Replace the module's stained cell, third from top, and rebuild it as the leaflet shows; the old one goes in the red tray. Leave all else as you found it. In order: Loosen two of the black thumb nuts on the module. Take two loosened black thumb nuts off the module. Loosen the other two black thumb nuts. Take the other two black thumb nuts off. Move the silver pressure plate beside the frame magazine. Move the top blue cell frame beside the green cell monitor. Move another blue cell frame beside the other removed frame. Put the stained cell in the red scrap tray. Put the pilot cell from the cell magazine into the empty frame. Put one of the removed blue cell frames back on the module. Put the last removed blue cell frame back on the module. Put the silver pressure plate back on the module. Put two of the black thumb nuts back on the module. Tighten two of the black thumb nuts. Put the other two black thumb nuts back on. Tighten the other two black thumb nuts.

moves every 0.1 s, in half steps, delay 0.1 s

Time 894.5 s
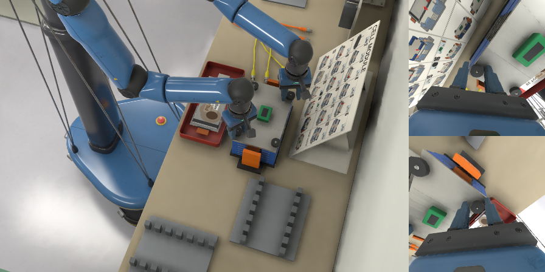C561 R522893470500600500426500433036e445845486 L565893503500600500404501472037e504817551

R500500500500438500500 L500500500500438500500
hold
hold
R500498500500500500464 L498498500500500500463
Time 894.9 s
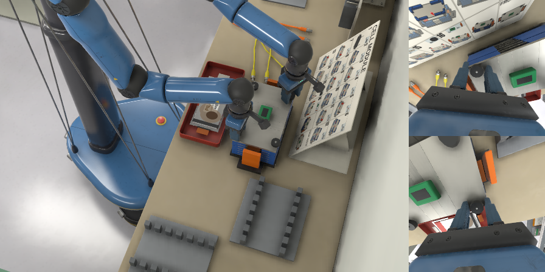C561 R522893470500600500456500410036e445845486 L566893503500600500421500439037e504816551

hold
hold
L500500500
hold
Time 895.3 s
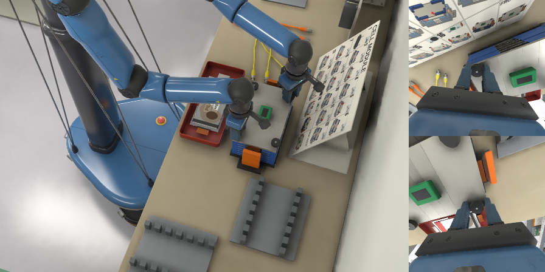C561 R523893470500600500457500410036e445845486 L565893503500600500421501439027e504817551

hold
R498500500500508500500 L500500500500508500500
R498500500500546500500 L500500500500546500500
R498500500500586500500 L500500500500586500500
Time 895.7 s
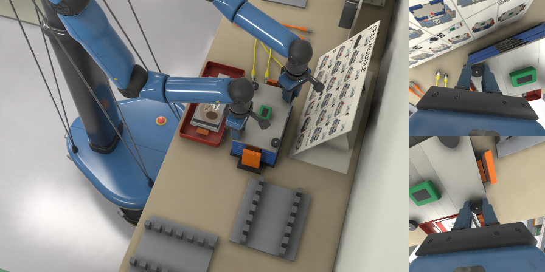C561 R522893470500600500450500413027e445845486 L565893503500600500417500445026e504817551

R498500500500604500500 L500500500500604500500
R500500502500608500500 L500500500500608500500
R500500502500608500500 L500500500500608500500
R500500502500608500500 L500500500500608500500
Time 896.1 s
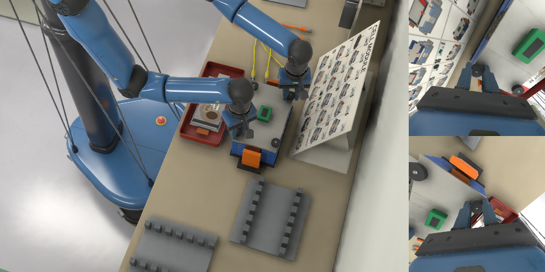C561 R522893469500600500403500475027e445845486 L565893503500600500402500520026e504817551

R500500502500608500500 L498500498500608500500
R502500502500608500500 L498500498500608500500
R502500502500608498500 L498500498500608500500
R502500502500608498500 L498500500500608500500
